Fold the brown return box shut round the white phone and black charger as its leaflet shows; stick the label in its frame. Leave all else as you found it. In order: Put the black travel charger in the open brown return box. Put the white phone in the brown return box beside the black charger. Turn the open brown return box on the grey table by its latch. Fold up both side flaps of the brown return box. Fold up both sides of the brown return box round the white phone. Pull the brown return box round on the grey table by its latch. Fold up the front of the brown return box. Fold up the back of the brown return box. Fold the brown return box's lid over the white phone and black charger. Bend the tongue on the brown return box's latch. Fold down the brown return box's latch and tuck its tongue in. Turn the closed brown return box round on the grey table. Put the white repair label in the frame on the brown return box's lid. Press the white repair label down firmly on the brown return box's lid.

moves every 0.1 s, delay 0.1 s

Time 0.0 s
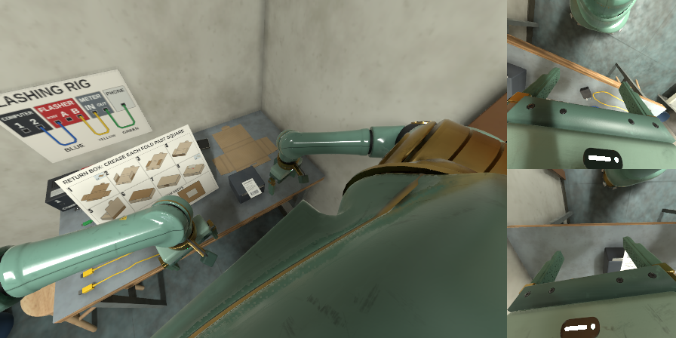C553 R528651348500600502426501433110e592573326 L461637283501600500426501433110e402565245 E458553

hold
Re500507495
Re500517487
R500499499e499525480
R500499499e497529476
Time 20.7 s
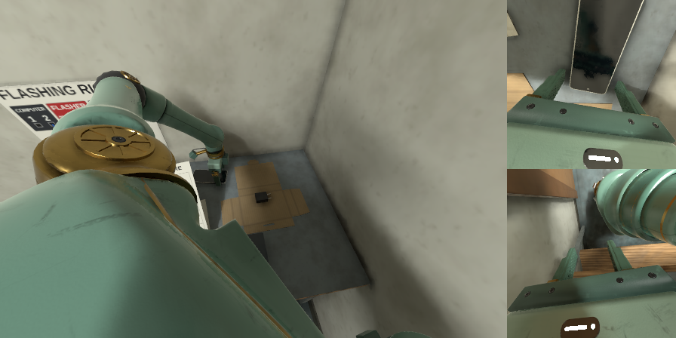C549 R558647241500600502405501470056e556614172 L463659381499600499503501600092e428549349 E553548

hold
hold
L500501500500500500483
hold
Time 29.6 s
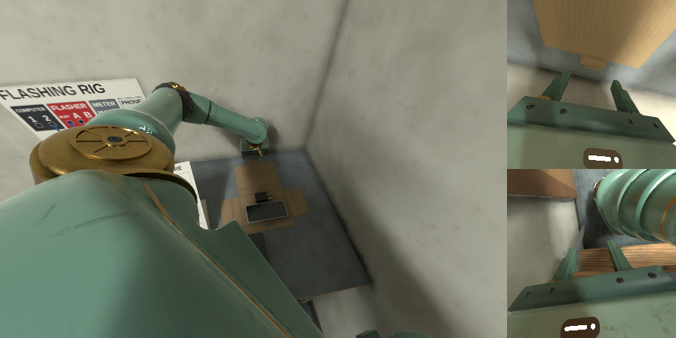C549 R558648241500600502405501470056e556614172 L499650404494593536402501482076e450557355 E553548

L500511500e508503501
L500520500
L500518500
L500511499500501500500
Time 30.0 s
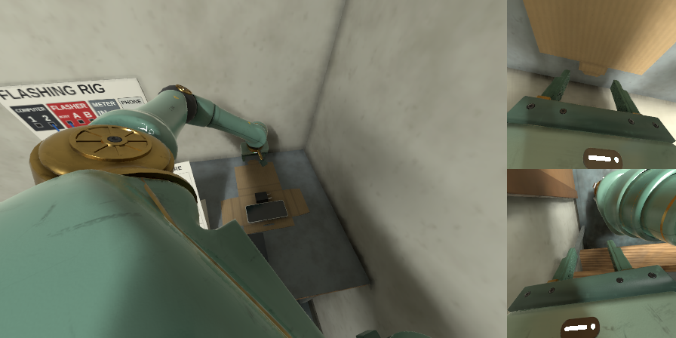C549 R558648241500600502405501470056e556614172 L499656404494593536402501482076e453559355 E553548

L499506499
L500504498
L501504498
L500503498500500500486
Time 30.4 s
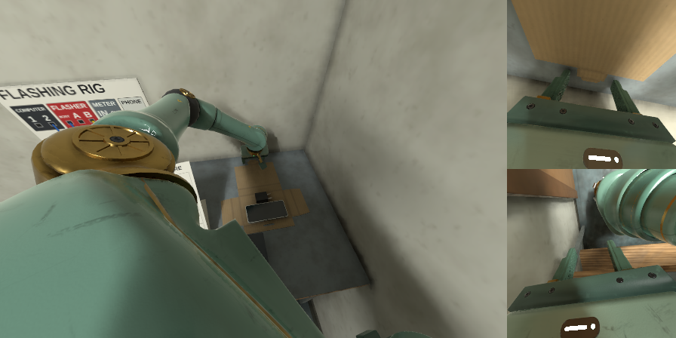C549 R558648241500600502405501470056e556614172 L499659403494593536402501483076e455561355 E553548

L500501495
L501500492
L501500494
hold
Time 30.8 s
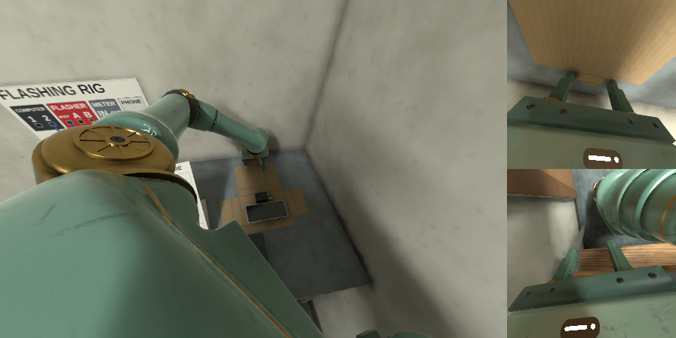C549 R558648241500600502405501470056e556614172 L499659401494593536402501483062e454561355 E553548

hold
L500500499500500500488
hold
hold
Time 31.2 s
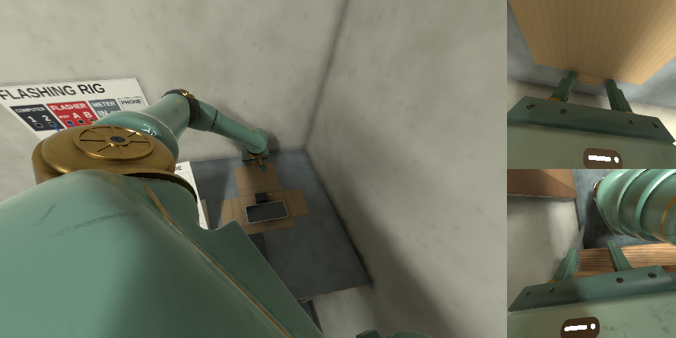C549 R558648241500600502405501470056e556614172 L499659401494593536402501482051e454561355 E553548

hold
L500500500500500500490
L500500500500500500490
L500500500500500500490
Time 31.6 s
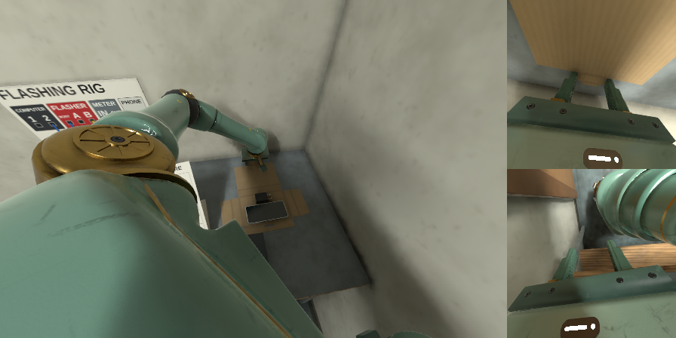C549 R558648241500600502405501470056e556614172 L499659401494593536402501482051e454561355 E553548

L502500500
L504500500500501500500
L506500500500502500500
L509500500500504500500
L519500500500509500500
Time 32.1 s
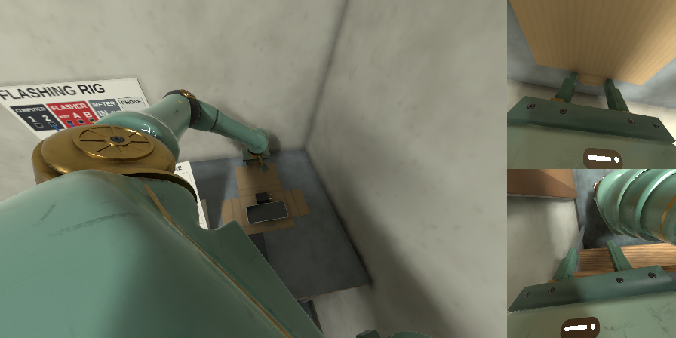C549 R558648241500600502405501470056e556614172 L500659401494593536401501484051e455562355 E553548

L529500500500513500500
L533500499500515500500
L534500498500515500500
L534500496501515500500
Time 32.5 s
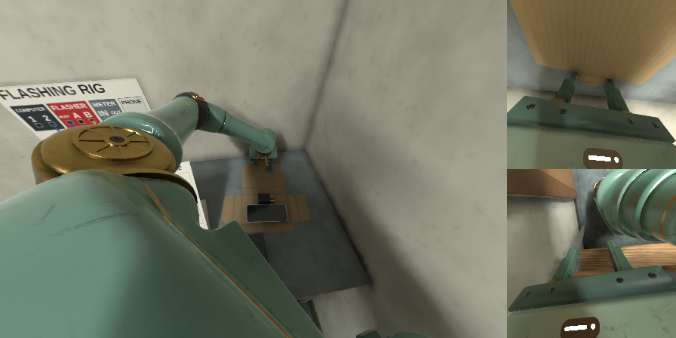C549 R558648241500600502405501470056e556614172 L511659401501593536400500502051e461563355 E553548

L535501493501515500500
L535501492500515500500
L534502491500515500500e520503497
L533501488500515500500e519501498
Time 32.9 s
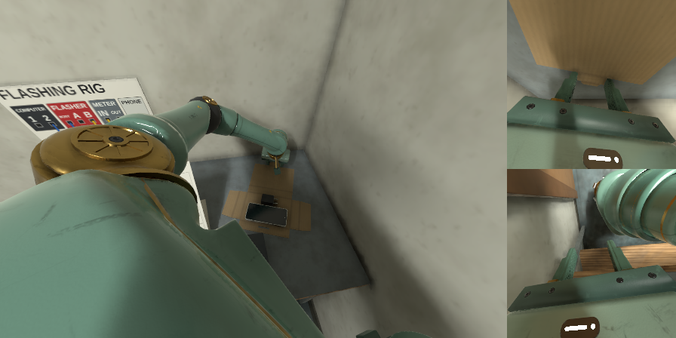C549 R558648241500600502405501470056e556614172 L525659399508593536402500522051e469566354 E553548

L532500486500515500500
L531501485500515500500
L531501483500515500500
L530501482500515500500
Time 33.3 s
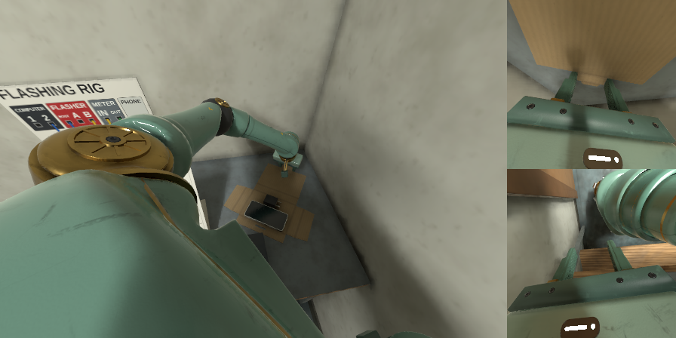C549 R558647241500600502405501470056e556614172 L539659394517593533410500544051e476566353 E553548

L528500484500514500500
L519501489500510500500
L509501493500505500500
L503501496500502500500
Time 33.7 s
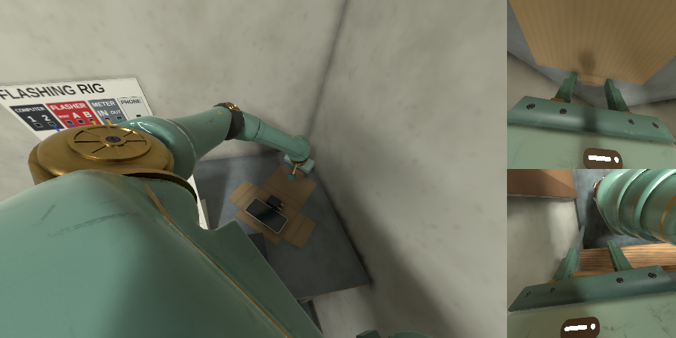C549 R558647241500600502405501470056e556614172 L552659387523593528422500563051e482568351 E553548

L502501497500502500514
hold
L500501499500500500511
hold
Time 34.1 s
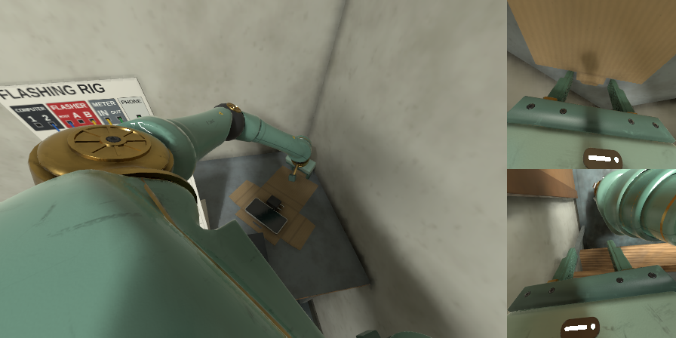C549 R558647241500600502405501470056e556614172 L553659386524593528424500565064e483568351 E553548

L501500499
L501493500
L501484501499500501500
L497470499495500504500
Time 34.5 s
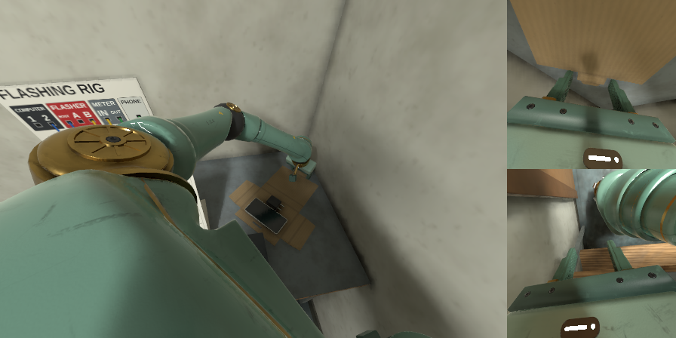C549 R558647241500600502405501470056e556614172 L553658385524593527424500565066e482567351 E553548

L495462495491500507500e497475508
L496473496493500506500
hold
hold
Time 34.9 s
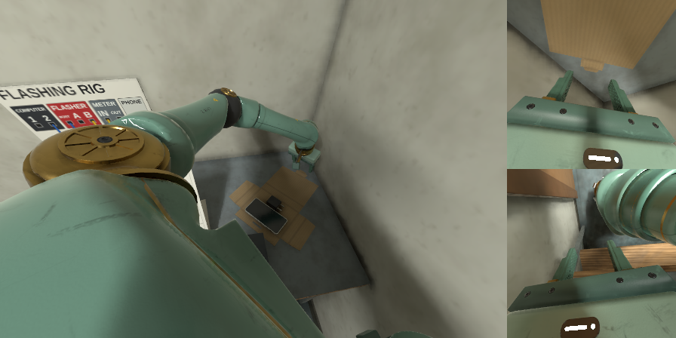C549 R558648241500600502405501470056e556614172 L552646384518597519424501565066e481560354 E553548

L500499500
B500500501
B498502509
B494504524
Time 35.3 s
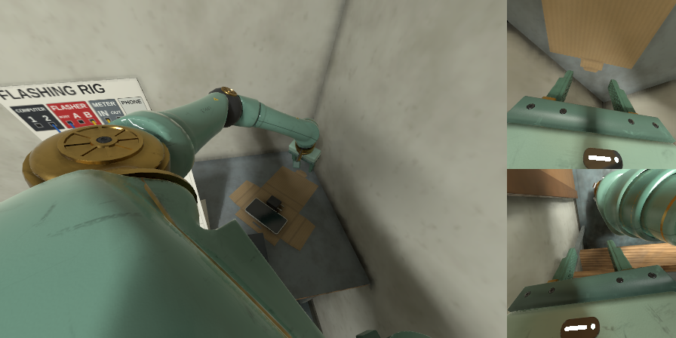C549 R558648241500600502405501470056e556614172 L552646384517597519424501565066e481560354 E553548

B489506540
B486509553
B484510562
B483510566
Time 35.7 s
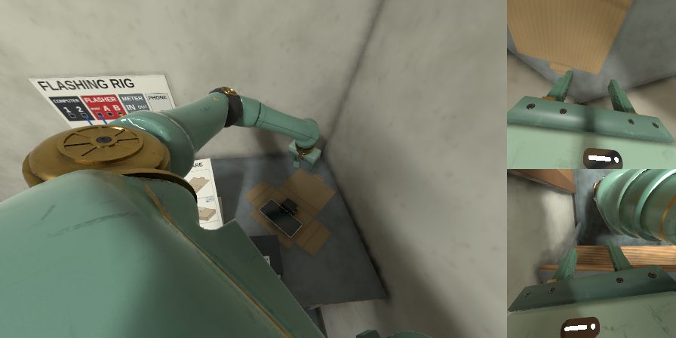C549 R558648241500600502405501470056e556614172 L552646384517597519424500565066e481560354 E553548

B483510565
B485510559
B488508547
B491505533
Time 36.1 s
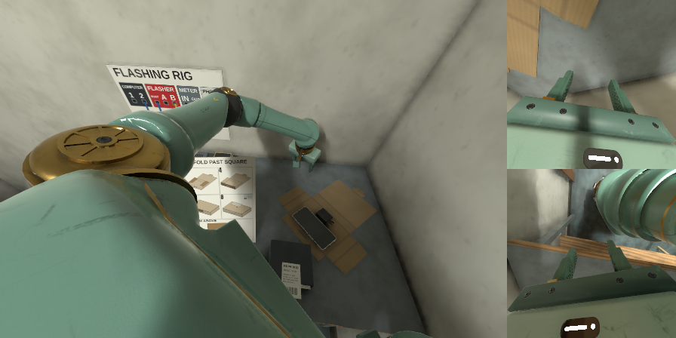C549 R558648241500600502405501470056e556614172 L552646384517597519424501565066e482560354 E553548

B496503516
hold
hold
L500500500
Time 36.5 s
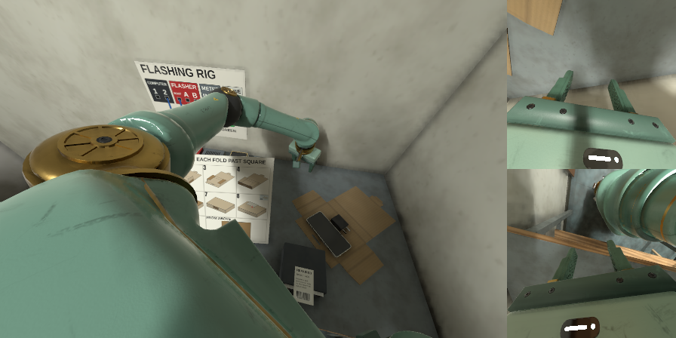C549 R558648241500600502405501470056e556614172 L552646384517597519424501565066e481560354 E553548

hold
hold
hold
hold
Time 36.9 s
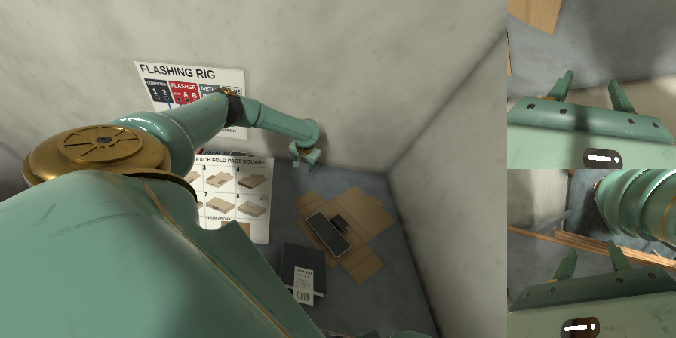C549 R558648241500600502405501470056e556614172 L552646384517597519424501565066e481560354 E553548

E488501
E463503
E429507
E397510
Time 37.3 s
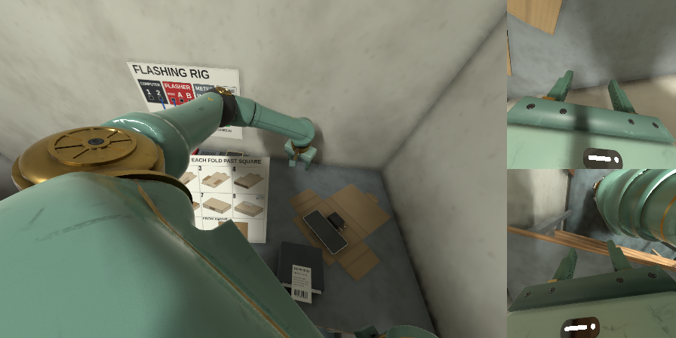C549 R558648242500600502405501467056e558614173 L548646385516597519423501563066e478560353 E551549

E373512
E363513
E366512
E382511
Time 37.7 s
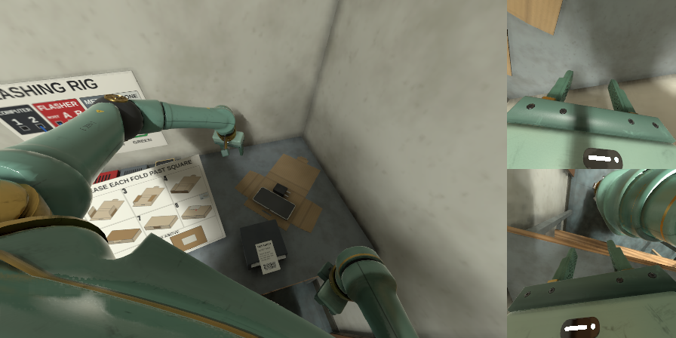C552 R545647270499600502434501425056e579613210 L466645389505597525401501516066e421559327 E522551

E411508
E446505
hold
hold
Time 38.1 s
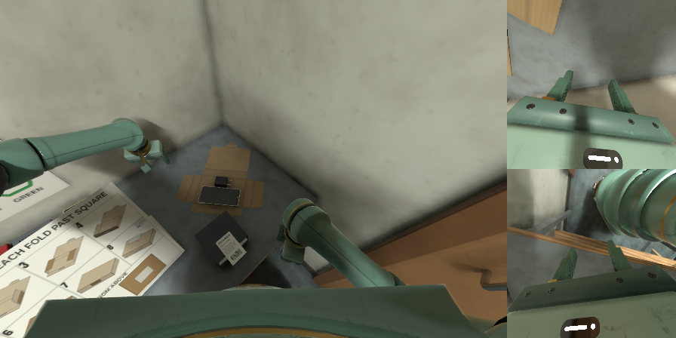C554 R527646285498600501470501405056e582612244 L406644363494597525403501476066e390558288 E498554

hold
hold
hold
hold
R497498511e497499513 L504499496
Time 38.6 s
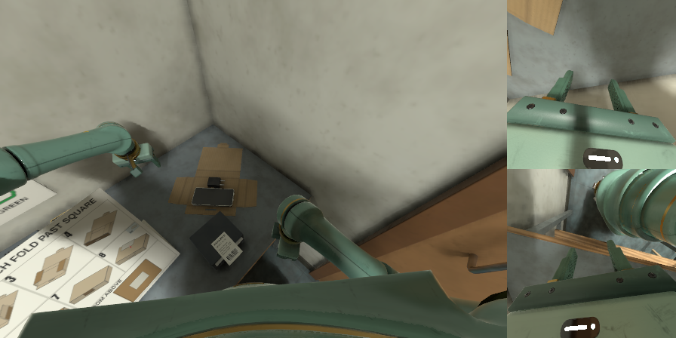C554 R524646287498600501475501403056e581612248 L399644357493597524405501470066e387558281 E495554

R493496523500499499500e498495532 L508498492500502500500
R492495528500498498500e500490544 L510499492497513499500
R492496528499498498500e500487546 L511501491494524499503
R491498528499497498500e498485544 L512501489492532500500
